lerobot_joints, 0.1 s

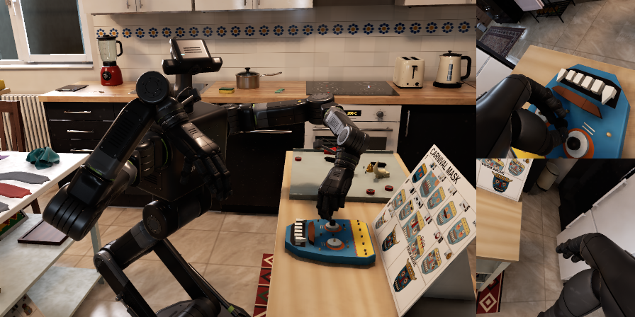R joints 89 67 -29 118 -96 115 -139, 380 -349 291, 0 0 -100, 100 0 0, 96, tips 15 -12 123, 21 106 124, 4 106 125, -13 107 122, -28 104 102. L joints 104 33 -99 86 126 -59 -50, 497 47 80, -1 0 -100, 6 100 0, 11, tips 15 -33 124, 24 -59 125, 6 -59 125, -11 -43 56, -22 -42 51. Torso joints 220. Base. Camera 915 -985 651, -54 77 -34, 82 57 -3
{"right_j1.pos": 89.2, "right_j2.pos": 66.8, "right_j3.pos": -28.5, "right_j4.pos": 118.3, "right_j5.pos": -95.9, "right_j6.pos": 114.9, "right_j7.pos": -138.9, "right_grip.pos": 100, "right_thumb_x.pos": 15.0, "right_thumb_y.pos": -12.0, "right_thumb_z.pos": 123.1, "right_index_x.pos": 21.1, "right_index_y.pos": 105.6, "right_index_z.pos": 124.2, "right_middle_x.pos": 4.0, "right_middle_y.pos": 106.2, "right_middle_z.pos": 125.3, "right_ring_x.pos": -12.5, "right_ring_y.pos": 106.7, "right_ring_z.pos": 121.6, "right_little_x.pos": -28.2, "right_little_y.pos": 104.4, "right_little_z.pos": 102.2, "left_j1.pos": 104.4, "left_j2.pos": 33.1, "left_j3.pos": -99.4, "left_j4.pos": 86.0, "left_j5.pos": 125.5, "left_j6.pos": -59.1, "left_j7.pos": -50.2, "left_grip.pos": 11, "left_thumb_x.pos": 15.3, "left_thumb_y.pos": -33.3, "left_thumb_z.pos": 124.4, "left_index_x.pos": 23.6, "left_index_y.pos": -59.1, "left_index_z.pos": 125.1, "left_middle_x.pos": 5.6, "left_middle_y.pos": -59.0, "left_middle_z.pos": 124.6, "left_ring_x.pos": -10.5, "left_ring_y.pos": -43.2, "left_ring_z.pos": 56.2, "left_little_x.pos": -22.2, "left_little_y.pos": -42.1, "left_little_z.pos": 51.0, "t1.pos": 220.0, "forward.pos": 0.0, "left.pos": 0.0, "turn_left.pos": 0.0}

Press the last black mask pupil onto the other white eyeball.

{"right_j1.pos": 89.7, "right_j2.pos": 66.6, "right_j3.pos": -28.5, "right_j4.pos": 118.2, "right_j5.pos": -95.8, "right_j6.pos": 115.3, "right_j7.pos": -138.8, "right_grip.pos": 100, "right_thumb_x.pos": 14.9, "right_thumb_y.pos": -11.9, "right_thumb_z.pos": 123.1, "right_index_x.pos": 21.1, "right_index_y.pos": 105.6, "right_index_z.pos": 124.2, "right_middle_x.pos": 3.9, "right_middle_y.pos": 106.2, "right_middle_z.pos": 125.3, "right_ring_x.pos": -12.6, "right_ring_y.pos": 106.7, "right_ring_z.pos": 121.6, "right_little_x.pos": -28.2, "right_little_y.pos": 104.3, "right_little_z.pos": 102.2, "left_j1.pos": 102.6, "left_j2.pos": 25.0, "left_j3.pos": -98.3, "left_j4.pos": 76.0, "left_j5.pos": 125.8, "left_j6.pos": -60.0, "left_j7.pos": -52.2, "left_grip.pos": 0, "left_thumb_x.pos": 15.4, "left_thumb_y.pos": -41.1, "left_thumb_z.pos": 121.8, "left_index_x.pos": 23.1, "left_index_y.pos": -55.8, "left_index_z.pos": 124.0, "left_middle_x.pos": 5.9, "left_middle_y.pos": -55.2, "left_middle_z.pos": 123.1, "left_ring_x.pos": -10.7, "left_ring_y.pos": -43.4, "left_ring_z.pos": 55.9, "left_little_x.pos": -21.8, "left_little_y.pos": -42.1, "left_little_z.pos": 51.1, "t1.pos": 218.6, "forward.pos": 0.0, "left.pos": -0.1, "turn_left.pos": 0.0}
